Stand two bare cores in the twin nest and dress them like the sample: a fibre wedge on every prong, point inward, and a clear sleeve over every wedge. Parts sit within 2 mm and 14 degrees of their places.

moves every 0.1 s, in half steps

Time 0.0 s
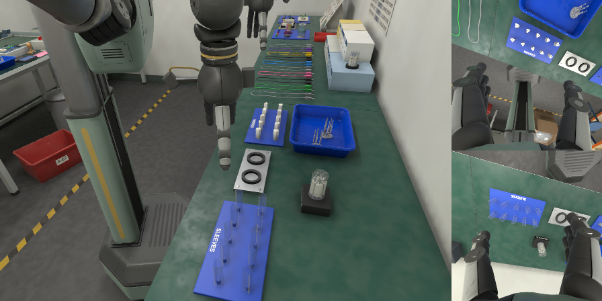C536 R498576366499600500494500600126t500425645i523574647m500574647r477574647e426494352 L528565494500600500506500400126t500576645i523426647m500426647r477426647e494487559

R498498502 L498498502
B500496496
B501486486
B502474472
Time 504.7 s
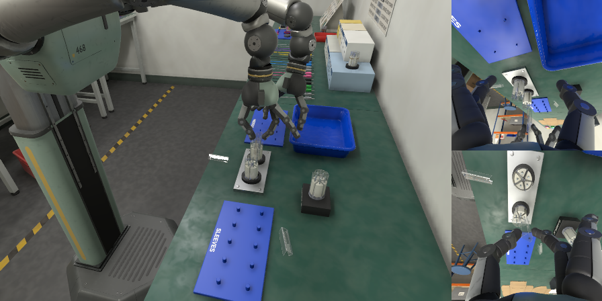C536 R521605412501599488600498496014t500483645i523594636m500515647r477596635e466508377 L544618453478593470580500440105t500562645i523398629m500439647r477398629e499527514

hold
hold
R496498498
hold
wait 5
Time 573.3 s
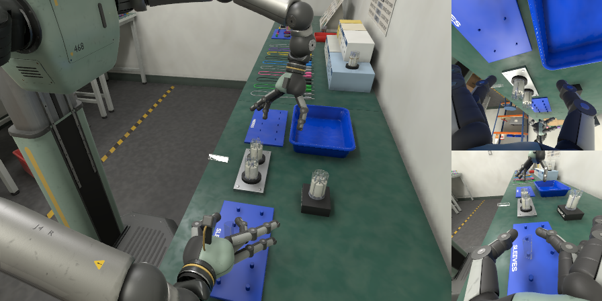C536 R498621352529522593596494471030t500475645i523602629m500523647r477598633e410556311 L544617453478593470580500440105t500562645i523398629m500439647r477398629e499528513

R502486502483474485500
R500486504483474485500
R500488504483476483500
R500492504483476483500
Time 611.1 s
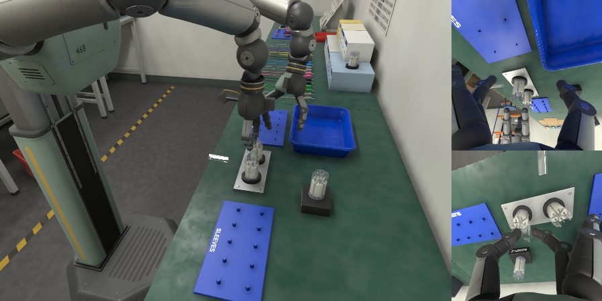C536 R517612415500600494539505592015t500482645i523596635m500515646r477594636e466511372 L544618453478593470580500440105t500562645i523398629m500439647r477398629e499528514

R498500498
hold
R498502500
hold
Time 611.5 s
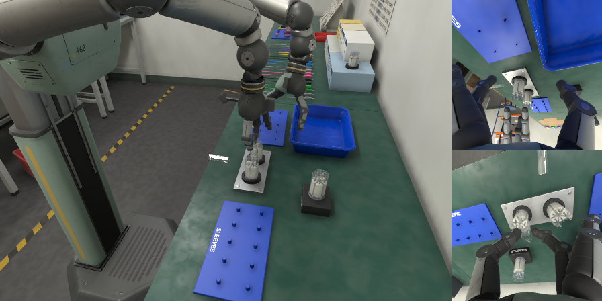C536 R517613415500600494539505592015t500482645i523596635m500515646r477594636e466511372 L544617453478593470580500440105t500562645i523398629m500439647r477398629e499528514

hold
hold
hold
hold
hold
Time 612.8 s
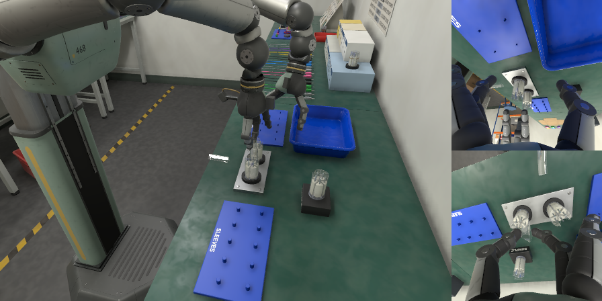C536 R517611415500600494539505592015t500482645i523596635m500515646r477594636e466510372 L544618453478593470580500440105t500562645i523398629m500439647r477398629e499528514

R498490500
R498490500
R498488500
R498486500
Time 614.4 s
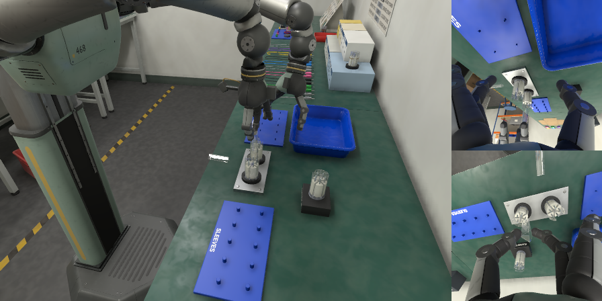C536 R517605415500600494540505592015t500482645i523596635m500515646r477594636e465507372 L544618453478593470580500440105t500562645i523398629m500439647r477398629e499528514

hold
hold
R498500500498504500500
R498502500498508500500
R498504500500508498500
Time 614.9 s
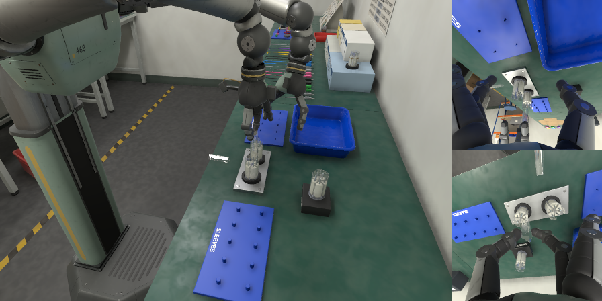C536 R517605415500600493542506590015t500482645i523596635m500515646r477594636e465507373 L544618453478593470580500440105t500562645i523398629m500439647r477398629e499528514

R498504500500508498500
R496504500500508498500
R496504502500506498500
R496506500
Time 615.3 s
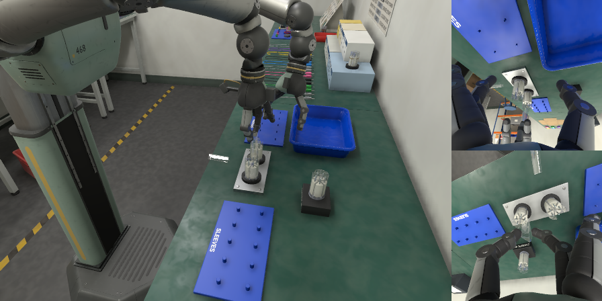C536 R517606416501600493547506588015t500482645i523596635m500515646r477594636e466508373 L544618453478593470580500440105t500562645i523398629m500439647r477398629e499528514

R496506500
R498508498
R498508498
R496506498
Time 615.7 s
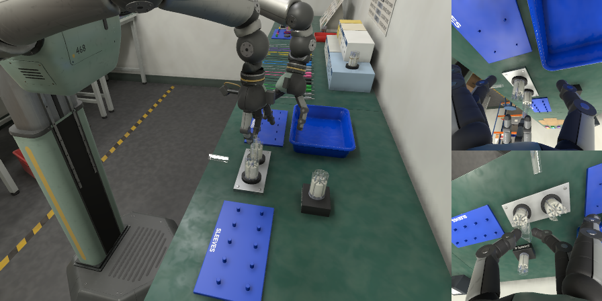C536 R517608416501600493547506588015t500482645i523596635m500515646r477594636e466510373 L544618453478593470580500440105t500562645i523398629m500439647r477398629e499528514

R494504498
R494506496
R494506494
R494506494
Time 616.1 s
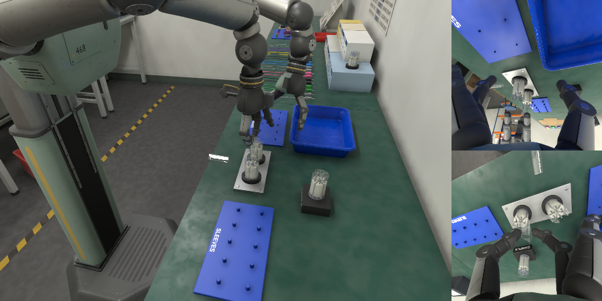C536 R517610415501600493547506588015t500482645i523596635m500515646r477594636e466510372 L544618453478593470580500440105t500562645i523398629m500439647r477398629e499528514

R494504496
R496504498
R498504498
hold
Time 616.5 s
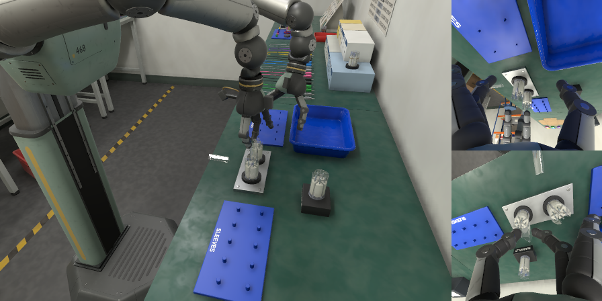C536 R516611415501600493547506588015t500482645i523596635m500515646r477594636e466511371 L544618453478593470580500440105t500562645i523398629m500439647r477398629e499528514

hold
hold
hold
hold
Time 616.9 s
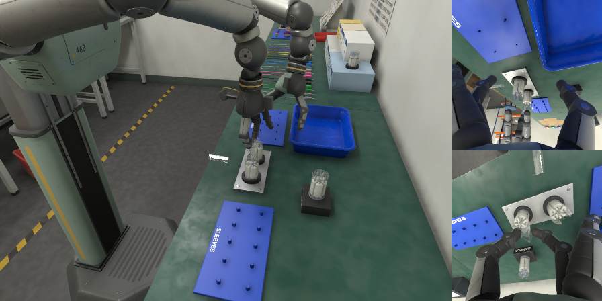C536 R516611415501600493547506588015t500482645i523596635m500515646r477594636e466511371 L544618453478593470580500440105t500562645i523398629m500439647r477398629e499528514

hold
hold
hold
hold
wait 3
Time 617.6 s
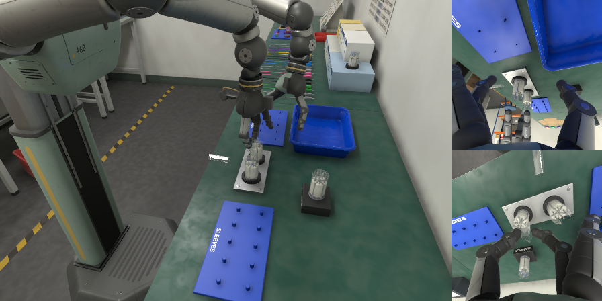C536 R516611415501600493547506588015t500482645i523596635m500515646r477594636e466511371 L544618453478593470580500440105t500562645i523398629m500439647r477398629e499528514

hold
hold
hold
hold
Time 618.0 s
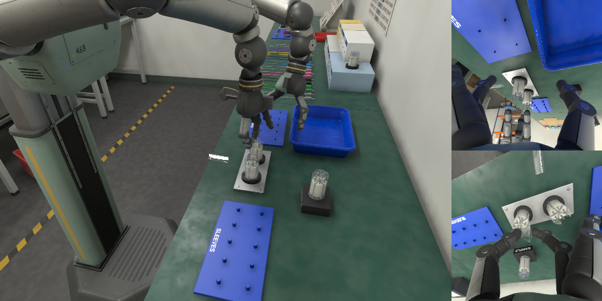C536 R516611415501600493547506588015t500482645i523596635m500515646r477594636e466511371 L544618453478593470580500440105t500562645i523398629m500439647r477398629e499528514

hold
hold
hold
hold
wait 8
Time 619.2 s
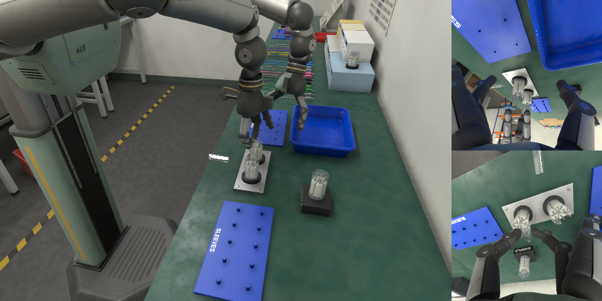C536 R516611415501600493547506588015t500482645i523596635m500515646r477594636e466511371 L544618453478593470580500440105t500562645i523398629m500439647r477398629e499528514

R496500500
R496502500
R496502500
R498502500
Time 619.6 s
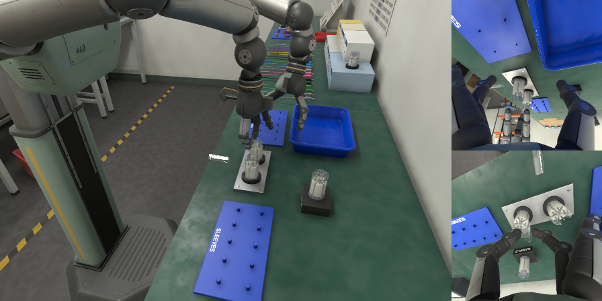C536 R516612415501600493547506588015t500482645i523596635m500515646r477594636e466512372 L544618453478593470580500440105t500562645i523398629m500439647r477398629e499528514

hold
hold
hold
R498500498
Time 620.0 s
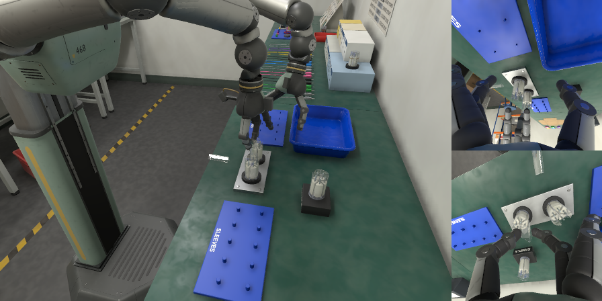C536 R516612415501600493547506588015t500482645i523596635m500515646r477594636e466512372 L544618453478593470580500440105t500562645i523398629m500439647r477398629e499528514

hold
hold
hold
hold
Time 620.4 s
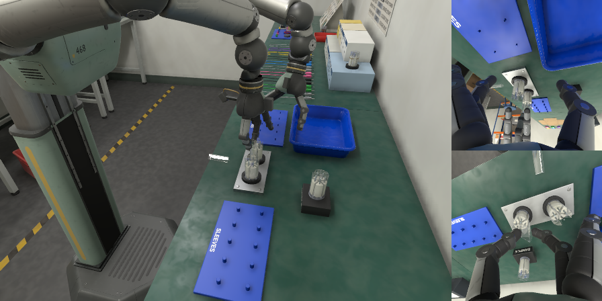C536 R516612415501600493547506588015t500482645i523596635m500515646r477594636e466512372 L544618453478593470580500440105t500562645i523398629m500439647r477398629e499528514

hold
hold
R498498498
hold
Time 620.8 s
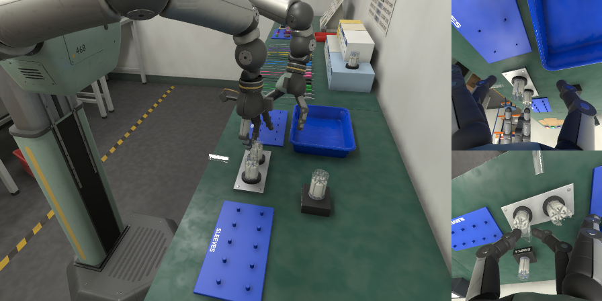C536 R516612415501600493547506588015t500482645i523596635m500515646r477594636e466512372 L544618453478593470580500440105t500562645i523398629m500439647r477398629e499528514

R500498496
hold
R500498496
hold
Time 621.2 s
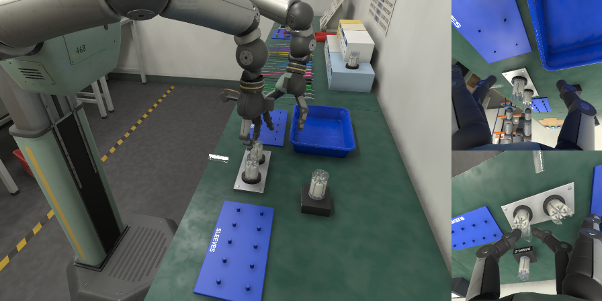C536 R517612414501600493547506588015t500482645i523596635m500515646r477594636e466512372 L544618453478593470580500440105t500562645i523398629m500439647r477398629e499528514

hold
R498498500
hold
R498498498
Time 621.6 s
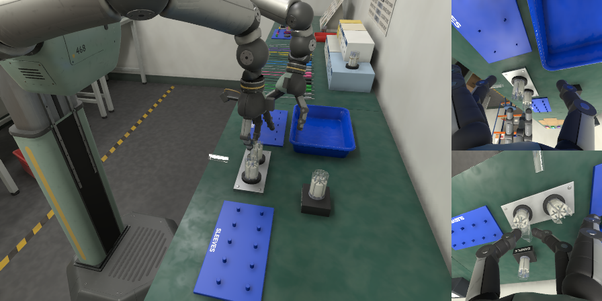C536 R517612414501600493547506588015t500482645i523596635m500515646r477594636e466512372 L544618453478593470580500440105t500562645i523398629m500439647r477398629e499528514

R498498498
hold
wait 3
R498498498
R498500498502498502500
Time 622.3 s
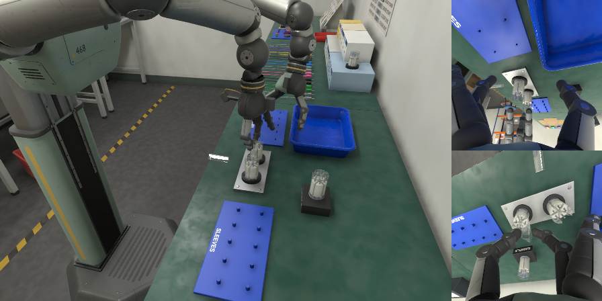C536 R517612414501600493547506588015t500482645i523596635m500515646r477594636e466512372 L544618453478593470580500440105t500562645i523398629m500439647r477398629e499528514

hold
R498498496
R496498496
R496500498
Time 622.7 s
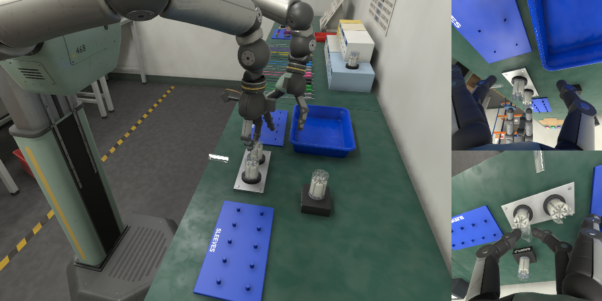C536 R517612414500600494546505588015t500482645i523596635m500515646r477594636e466512371 L544618453478593470580500440105t500562645i523398629m500439647r477398629e499528514

hold
hold
R498500498
R498502500
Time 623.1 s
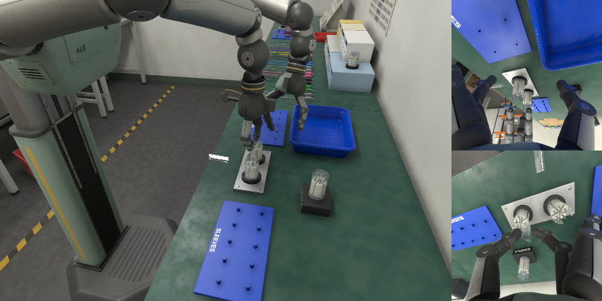C536 R517612414500600494546505588015t500482645i523596635m500515646r477594636e466512371 L544618453478593470580500440105t500562645i523398629m500439647r477398629e499528514

hold
hold
hold
hold
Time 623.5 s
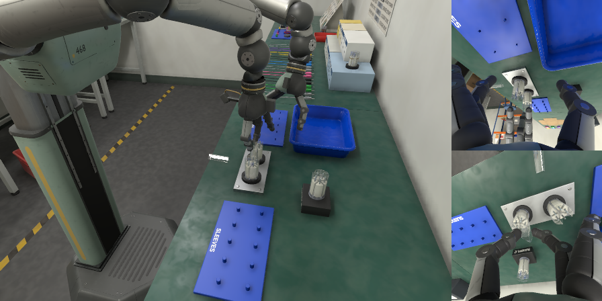C536 R517613414500600494546505588015t500482645i523596635m500515646r477594636e466513372 L544618453478593470580500440105t500562645i523398629m500439647r477398629e499528514

hold
R498498496502500500500
R498498496506502502500
R498498496508502502500
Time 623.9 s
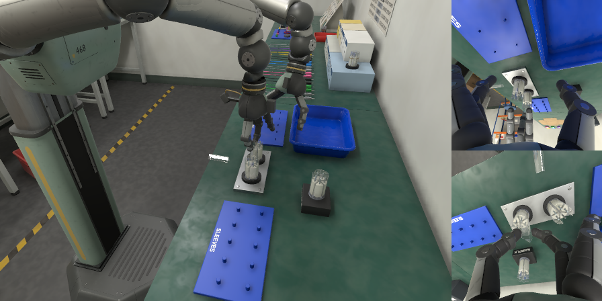C536 R517613414500600496547504588015t500482645i523596635m500515646r477594636e466513370 L544618453478593470580500440105t500562645i523398629m500439647r477398629e499528514

R500498494508500502500
R498498494508500502500
R498498494508500502500e498500492
R498498494508500502500
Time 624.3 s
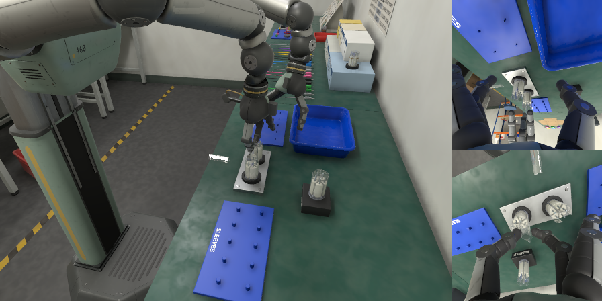C536 R518613413498600502547499588015t500482645i523596635m500515646r477594636e465513367 L544618453478593470580500440105t500562645i523398629m500439647r477398629e499528514

R498498494506500502500
R496498498504500502500
R498498500
hold
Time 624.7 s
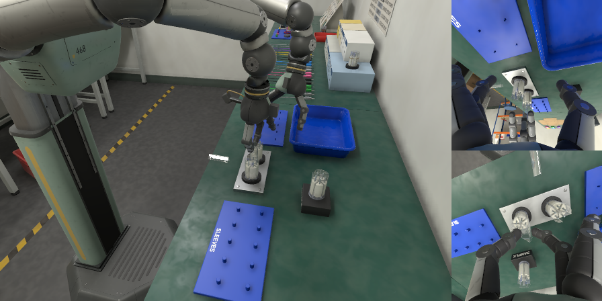C536 R518612412497600505547497588015t500482645i523596635m500515646r477594636e465513365 L544617453478593470580500440105t500562645i523398629m500439647r477398629e499528514

hold
hold
hold
hold
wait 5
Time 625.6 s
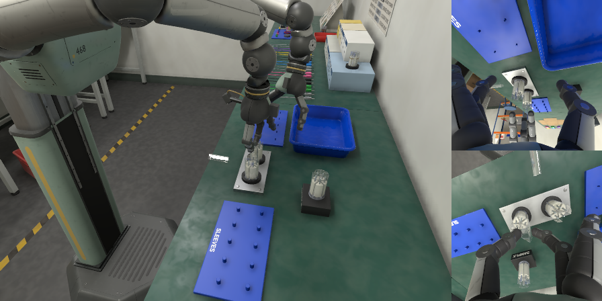C536 R518612413497600505547497588015t500482645i523596635m500515646r477594636e465513365 L544618453478593470580500440105t500562645i523398629m500439647r477398629e499528514

hold
hold
R498500496504500500500
R498502494506498500500
R498502494506496502500
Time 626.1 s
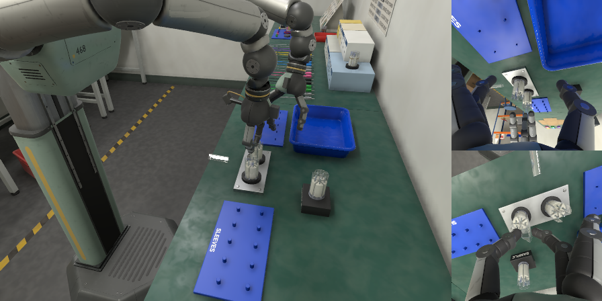C536 R518613412497600508546495589015t500482645i523596635m500515646r477594636e465514364 L544618453478593470580500440105t500562645i523398629m500439647r477398629e499528514

R498502496504496502500
R496504498502496500500
R496504500502494500500
R496504500500494500500
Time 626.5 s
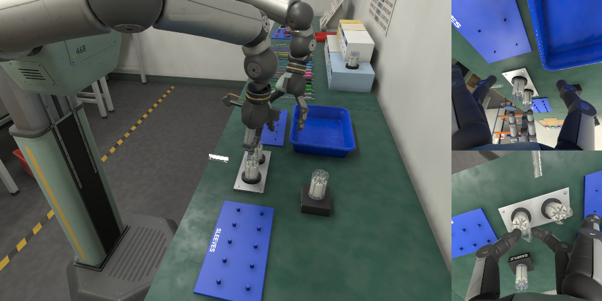C536 R518614412495599509543494590015t500482645i523596635m500515646r477594636e464515363 L544618453478593470580500440105t500562645i523398629m500439647r477398629e499528514

R498506500500494500500
R498506500500492500500
R498506500500492500500
R496508500500492498500
